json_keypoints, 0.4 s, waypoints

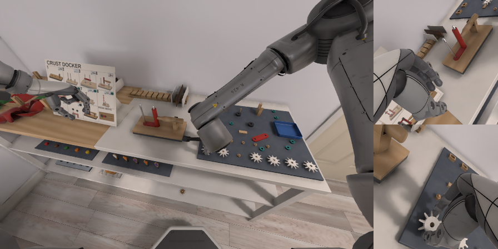R 481 -89 36, 0 0 -100, 97 -25 0, 20, tips 14 20 134, 16 65 137, 6 47 81, -11 44 72. L 511 407 203, 0 0 -100, -78 62 0, 30, tips 15 -28 135, 26 -74 136, 7 -74 135, -11 -44 71. Base. Head 0 46. Camera 136 2 531, 70 0 -72, 0 -100 0
{"right": {"points": [481.2, -88.2, 155.6, 461.7, -83.7, 35.7, 500.3, -93.6, 35.6], "thumb": [13.6, 20.3, 134.0], "index": [16.4, 65.2, 137.5], "middle": [6.3, 47.3, 80.5], "ring": [-10.8, 43.5, 71.6]}, "left": {"points": [510.9, 407.2, 323.4, 491.5, 422.3, 203.3, 530.5, 391.2, 203.5], "thumb": [14.7, -27.6, 134.7], "index": [25.5, -73.7, 135.9], "middle": [6.7, -73.5, 135.4], "ring": [-10.9, -43.7, 71.0]}, "base": [0.0, 0.0, 0.000], "head": [0.002, 0.797]}

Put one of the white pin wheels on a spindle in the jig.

{"right": {"points": [479.1, -88.4, 171.1, 468.7, -86.3, 51.2, 488.4, -91.3, 51.1], "thumb": [15.0, 32.7, 133.0], "index": [19.4, 49.7, 132.7], "middle": [6.3, 47.3, 76.5], "ring": [-10.8, 43.6, 66.9]}, "left": {"points": [510.7, 407.1, 323.4, 491.4, 422.2, 203.4, 530.3, 391.2, 203.5], "thumb": [14.9, -27.6, 134.7], "ring": [-10.9, -43.8, 71.0]}, "base": [0.1, 0.2, 0.000], "head": [0.003, 0.797]}
